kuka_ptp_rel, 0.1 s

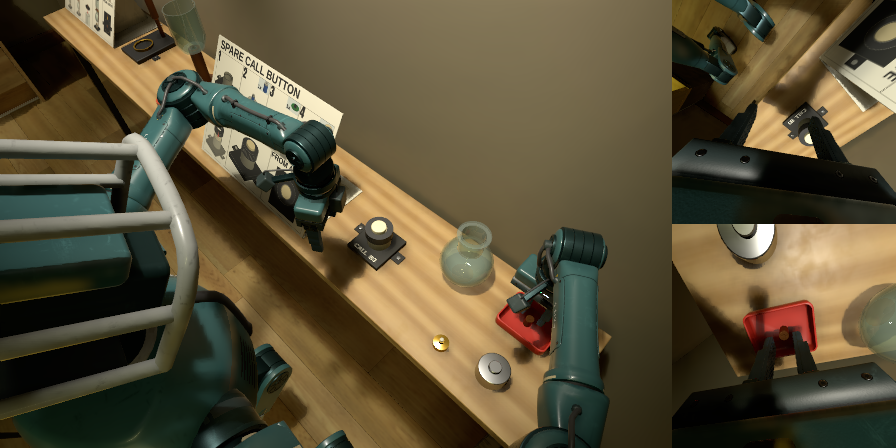R joints 88 36 -88 68 -92 90 -152, 577 -256 53, 0 0 -100, -6 100 0, 25. L joints 100 33 -84 113 102 -97 25, 380 90 153, 0 0 -100, 83 55 0, 72. Torso joints 257. Base. Camera 130 -321 817, 33 49 -81, 76 -64 -8

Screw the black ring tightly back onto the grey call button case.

R: PTP_REL {A1 1.66, A2 1.48, A3 0.74, A4 2.87, A5 0.85, A6 2.14, A7 1.46}
